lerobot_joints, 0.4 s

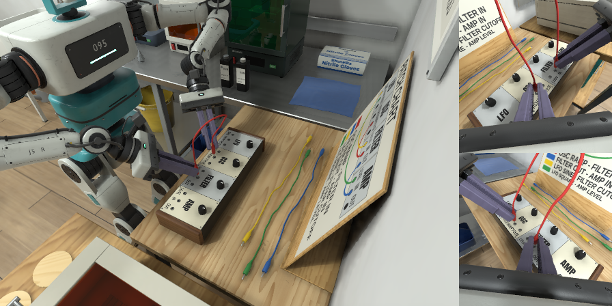R joints 97 60 -111 122 57 -29 36, 515 -112 97, 54 54 -64, 71 -71 0, 10. L joints 93 39 -105 118 45 -42 57, 513 -4 99, 54 -54 -65, -71 -71 0, 10. Torso joints 360. Base. Camera 882 -509 657, -38 62 -69, 87 49 -4
{"right_j1.pos": 97.3, "right_j2.pos": 59.8, "right_j3.pos": -111.1, "right_j4.pos": 122.1, "right_j5.pos": 57.4, "right_j6.pos": -29.3, "right_j7.pos": 35.8, "right_grip.pos": 8, "left_j1.pos": 93.1, "left_j2.pos": 38.6, "left_j3.pos": -104.6, "left_j4.pos": 118.5, "left_j5.pos": 45.4, "left_j6.pos": -41.7, "left_j7.pos": 57.4, "left_grip.pos": 8, "t1.pos": 359.8, "forward.pos": 0.0, "left.pos": 0.0, "turn_left.pos": 0.0}

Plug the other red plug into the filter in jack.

{"right_j1.pos": 96.6, "right_j2.pos": 59.9, "right_j3.pos": -111.1, "right_j4.pos": 122.0, "right_j5.pos": 56.6, "right_j6.pos": -29.0, "right_j7.pos": 36.1, "right_grip.pos": 0, "left_j1.pos": 92.0, "left_j2.pos": 38.9, "left_j3.pos": -104.7, "left_j4.pos": 118.5, "left_j5.pos": 43.5, "left_j6.pos": -41.5, "left_j7.pos": 57.8, "left_grip.pos": 0, "t1.pos": 359.8, "forward.pos": 0.1, "left.pos": 0.0, "turn_left.pos": 0.0}
